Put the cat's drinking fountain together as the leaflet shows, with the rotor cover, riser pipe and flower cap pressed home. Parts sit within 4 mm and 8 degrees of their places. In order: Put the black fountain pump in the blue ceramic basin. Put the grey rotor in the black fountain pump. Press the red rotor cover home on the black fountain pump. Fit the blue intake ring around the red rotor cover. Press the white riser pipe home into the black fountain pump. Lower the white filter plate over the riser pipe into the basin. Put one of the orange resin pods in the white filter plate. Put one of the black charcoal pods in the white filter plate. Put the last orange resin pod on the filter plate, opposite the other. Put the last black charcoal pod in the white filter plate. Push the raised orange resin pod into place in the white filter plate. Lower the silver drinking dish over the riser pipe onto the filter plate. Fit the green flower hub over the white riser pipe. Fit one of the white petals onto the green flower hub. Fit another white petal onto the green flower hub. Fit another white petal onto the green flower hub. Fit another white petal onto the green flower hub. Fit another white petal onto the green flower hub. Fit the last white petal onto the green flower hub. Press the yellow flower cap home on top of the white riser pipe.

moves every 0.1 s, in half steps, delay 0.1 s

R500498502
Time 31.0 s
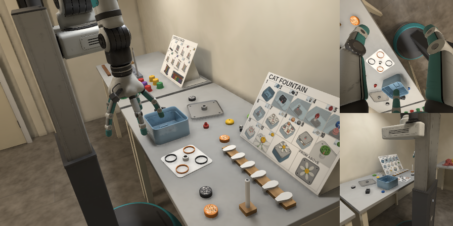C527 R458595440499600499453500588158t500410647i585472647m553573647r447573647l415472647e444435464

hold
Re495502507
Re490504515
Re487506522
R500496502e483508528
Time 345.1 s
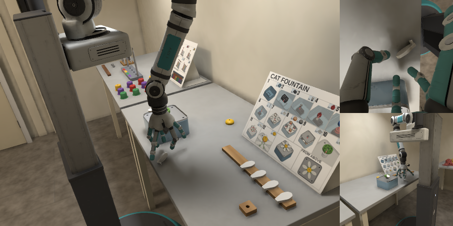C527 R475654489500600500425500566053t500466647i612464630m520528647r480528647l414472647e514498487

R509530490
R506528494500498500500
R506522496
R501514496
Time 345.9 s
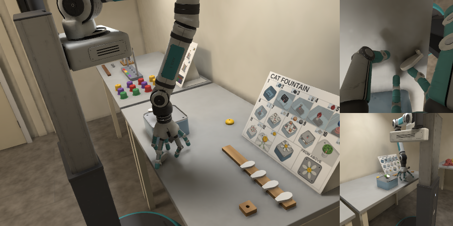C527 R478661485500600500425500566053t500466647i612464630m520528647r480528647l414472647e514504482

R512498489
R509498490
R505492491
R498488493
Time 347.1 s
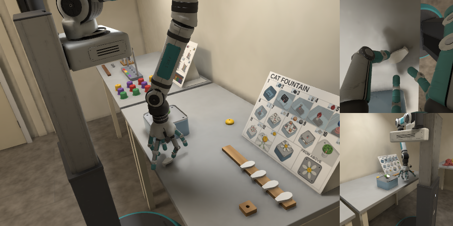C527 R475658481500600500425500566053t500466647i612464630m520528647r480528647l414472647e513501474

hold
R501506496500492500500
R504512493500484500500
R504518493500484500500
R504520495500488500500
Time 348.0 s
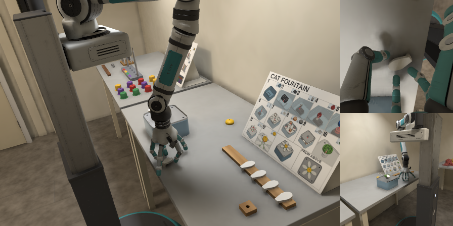C527 R476665480500600500418500557053t500466647i612464630m520528647r480528647l414472647e513508472

R498502499
hold
hold
Rt500504502m498498501r502498501
Rt500504501
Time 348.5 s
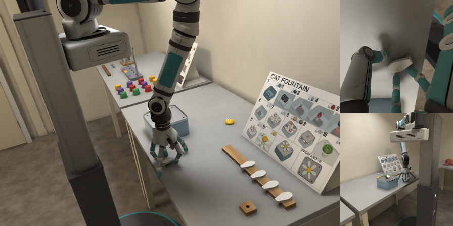C527 R476665480500600500418500557053t500466647i612464630m520528647r480528647l414472647e513508472

Rt500504501m498498501r502498501
Rt500504501m499497501r502498501
Rt500504501m499497501r502497501
Rt500504501
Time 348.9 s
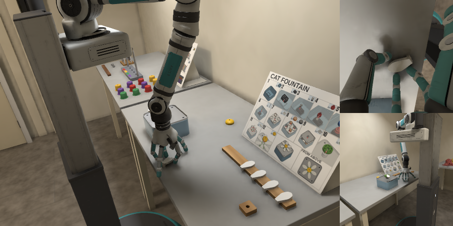C527 R476665480500600500418500557044t500472649i612464630m518525648r482525648l414472647e513508472

Rt500504501m498498501
Rt500504501m498498500r502497500
Rt500506500m497497500r502497500
Rt500507498m497496499r502497500
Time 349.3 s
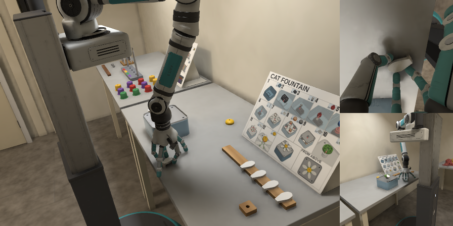C527 R476665480500600500418500557036t500477650i612464630m516522649r484522649l414472647e513508472

Rt500509497m497496499r503496499
Rt500509497m497496499r503496499
Rt500509497m497495498r503495498
Rt500510496
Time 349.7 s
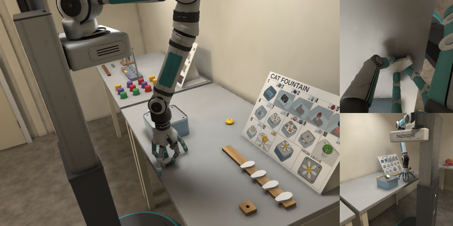C527 R476665480500600500418500557031t500482649i612464630m515522649r485522649l414472647e513508472

Rt500511495
Rt500513494
Rm498494498
Rt500512493
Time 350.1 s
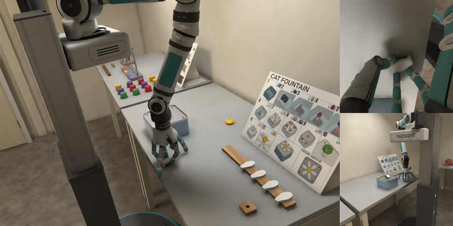C527 R476665480500600500418500557031t500484648i612464630m515523649r485523649l414472647e513508472

hold
hold
R498496499
R499490502
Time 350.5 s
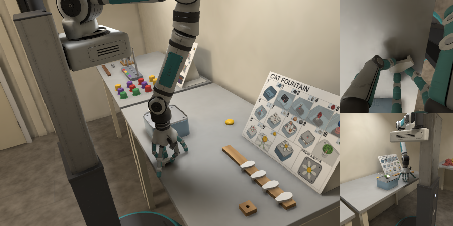C527 R476665480500600500418500557031t500486647i612464630m515524650r485524650l414472647e513508472

R504472506501502498500
R511454510500506500500
R522444524500522500500
R532442538500538500500
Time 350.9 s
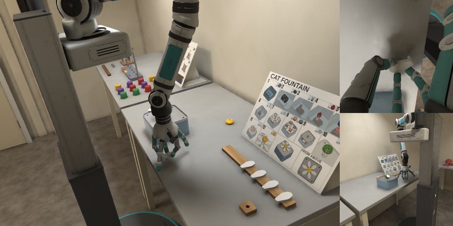C527 R478658482500600500420500561031t500486647i612464630m515524650r485524650l414472647e513502474

R536442545500544500500
R534446545500544500500
R521458534500544500500
R509470524502544501500
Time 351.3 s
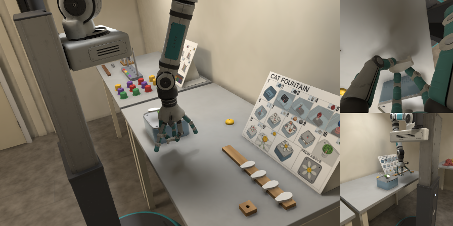C527 R486646491500600499444501583031t500486647i612464630m515524650r485524650l414472647e511486490

R500478519502544501500
R496480518500546500500
R496480518501546498500
R494482517503544499500
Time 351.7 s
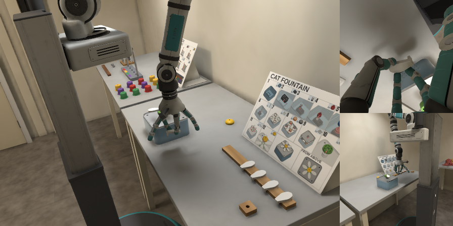C527 R486641496500600500480500598031t500486647i612464630m515524650r485524650l414472647e509479498

R494482517502544501500
R496482518500544500500
R496480518500544500500
R494480517500544500500
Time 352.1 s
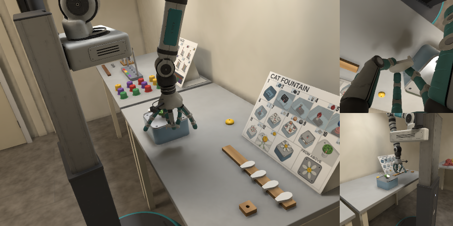C527 R485638500500600500509500600031t500486647i612464630m515524650r485524650l414472647e507476502

R495480515500546500500
R497480516502546501500
R496480518502544501500
R496482518500544500500
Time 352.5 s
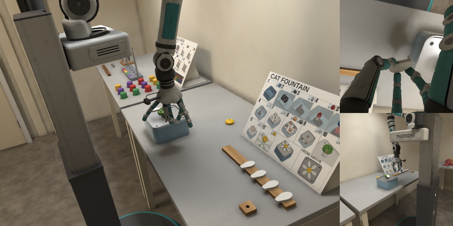C527 R485633504500600500543500590031t500486647i612464630m515524650r485524650l414472647e504471507

R494482519500544500500
R492484518500544500500
R487490521499544502500
R482496522499544502500
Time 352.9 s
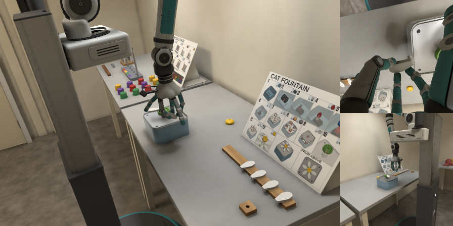C527 R483630509500600499573501568031t500486647i612464630m515524650r485524650l414472647e499467515

R482498524499544502500
R480498523499546502500
R481500521499546502500
R481500521499544502500
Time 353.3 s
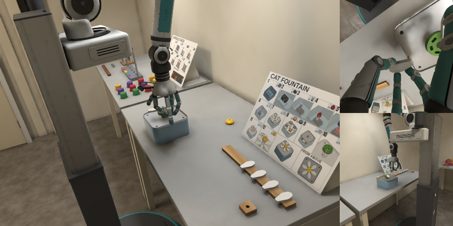C527 R479630514498600499590502543031t500486647i612464630m515524650r485524650l414472647e497467521

R482500524499544502500
R482500524499544502500
R482500522499544502500
R482498522499546502500
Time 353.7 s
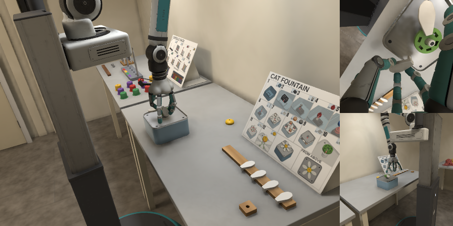C527 R475630520496600498600504507031t500486647i612464630m515524650r485524650l414472647e493467530

R482498522499546502500
R481500521499544502500
R481500521499544502500
R481498521499544502500
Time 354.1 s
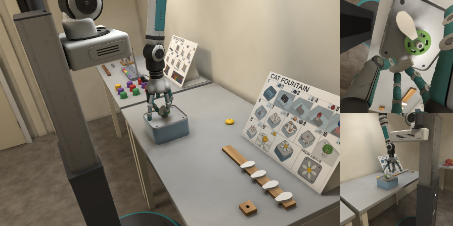C527 R471630525495600499596505473031t500486647i612464630m515524650r485524650l414472647e489467536

R483498520499542502500
R484500518499538502500
R486502512499532504500t500500501
R486502506500524506500t500502500
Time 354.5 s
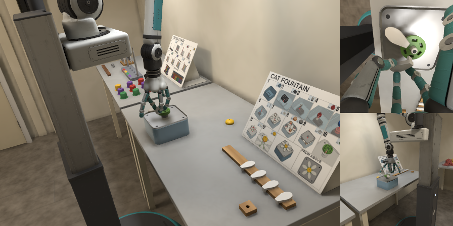C527 R467630530493600499584506447029t500487646i612464630m516524650r486521649l414472647e485467541

R489504503501518509500t500504500
R491504501501512509500r503497498
R494504500500510506500t500508497
R494504498501508504500t500510495m496494498
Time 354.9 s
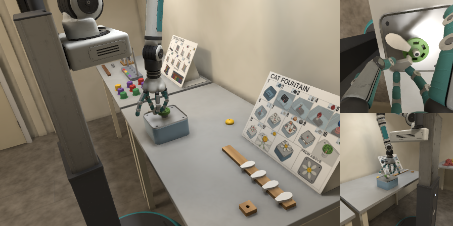C527 R465631531487599500578510439029t500485649i612464630m516523650r486521649l414472647e486468541

R496506499
R499506497499502502500
R499504497
hold
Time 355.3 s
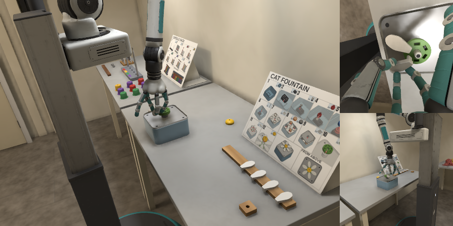C527 R465633531485599500576511436029t500487648i612464630m516524650r486522649l414472647e487470541

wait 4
R499498496
hold
hold
hold
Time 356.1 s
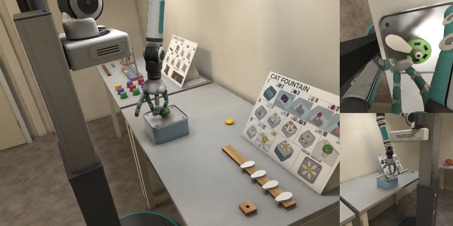C527 R465633531485599500576512436029t500487648i612464630m516524651r486522649l414472647e487470541

R501500496499494497500
R502500494497488497500
R504498493496480494500
R506496494494476494500
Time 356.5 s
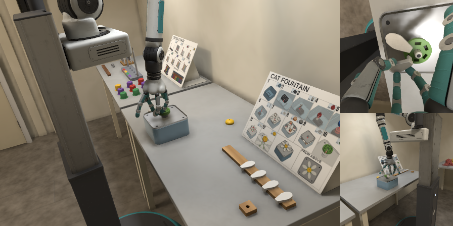C527 R466633530488599497582508443029t500487648i612464630m516524651r486522649l414472647e486470542

R507496492494472494500
R509496492494472492500
R509496492492470491500
R509496492492468493500
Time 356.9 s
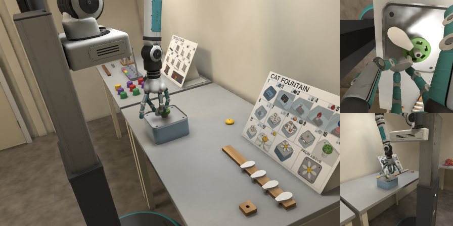C527 R468632529495599490592501461029t500487648i612464630m516524651r486522649l414472647e482469545

R510498495493466496500
R512498495493468496500
R512498495492468498500
R512498495494466498500
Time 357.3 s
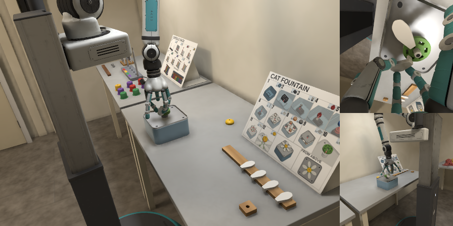C527 R470632528500599485598497481029t500487648i612464630m516524651r486522649l414472647e480469547

R514498496494468500500
R513500498493470502500
R513500500493470502500
R511500499493472502500
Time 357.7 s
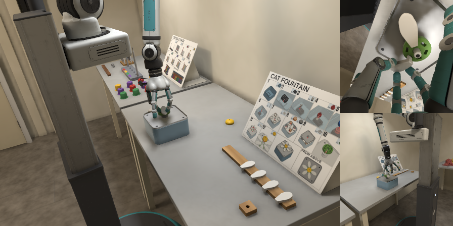C527 R474632528504598480600498508029t500488648i612464630m516524651r486522649l414472647e479469549

R509500499493476502500
R506500500496480501500
R504498499496484501500
R504498499497490501500
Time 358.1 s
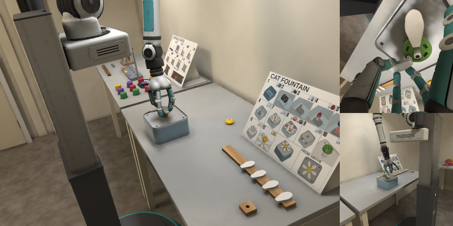C527 R476632528506597476597499523029t500488648i612464630m516524651r486522649l414472647e478470550

R503500499500494500500
R501500496500498500500
hold
R499498497
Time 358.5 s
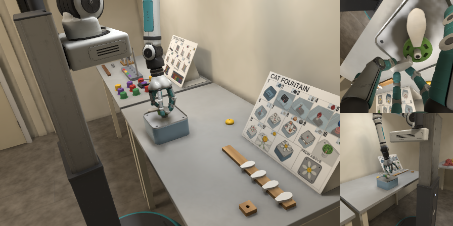C527 R476632529507597476597500526029t500488648i612464630m516524651r486522649l414472647e478470550

hold
R497500497
R497502495500502500500
R499504496
R499504497
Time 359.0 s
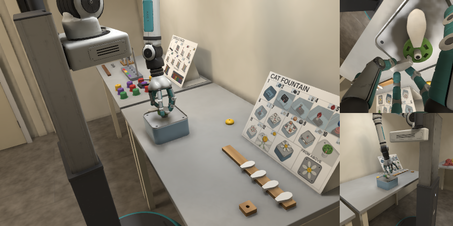C527 R476632528506597476597500525029t500488648i612464630m516524651r486522649l414472647e478470550

R499504496
hold
R501502496
R503502497
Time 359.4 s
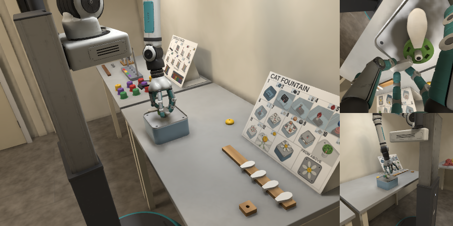C527 R476633528506597476597500525029t500488648i612464630m516524651r486522649l414472647e479472550

R503502497
R501502498
hold
hold
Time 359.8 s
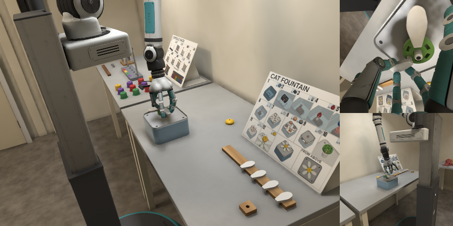C527 R477634528506597476597500525029t500488648i612464630m516524651r486522649l414472647e479472550

R499500497
hold
hold
R501500498500498500500
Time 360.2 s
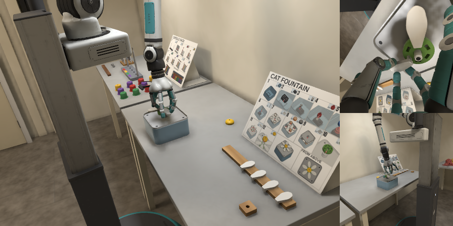C527 R477634528506597476597500525029t500488648i612464630m516524651r486522649l414472647e479472550

R499502497501498496500
R497502497502498492500
R497502497t500499499
Rt500498499r501498499
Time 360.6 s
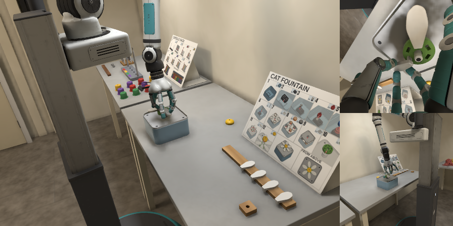C527 R477635528510597477596497526026t500488647i612464630m517525651r488518647l414472647e478473552

Rt500498499r502498499
Rr502498499
Rt500504498r502497499
Rt500507498
